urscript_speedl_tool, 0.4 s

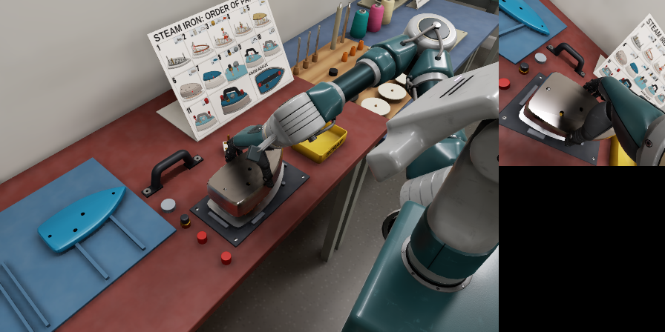R 0 613 571, 0 100 0, -75 0 66, 96, tips 15 -12 123, 21 105 124, 4 102 125, -12 100 122, -28 99 105. Base. Camera 707, 0 72 69, 100 0 0

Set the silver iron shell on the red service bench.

speedl(in_tool([-0.002, 0.001, -0.019, 0.00, 0.00, 0.00]), a=5)
rq_move(25)
set_thumb([0.000, 0.000, 0.000])
set_index([0.000, 0.000, 0.000])
set_middle([0.000, 0.000, 0.000])
set_ring([0.000, 0.000, 0.000])
set_little([0.000, 0.000, 0.000])
set_base([0.000, 0.000, 0.000])
